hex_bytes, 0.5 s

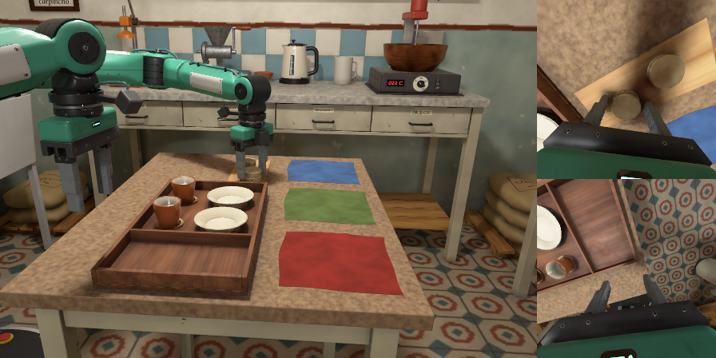R -261 232 576, 0 100 0, -22 0 -97, 60. L -39 347 1034, -1 100 0, 68 1 73, 66. Base. Camera 373, 0 34 94, 100 -1 0

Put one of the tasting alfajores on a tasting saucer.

8008008008008008007418058008007F680780074D800800800
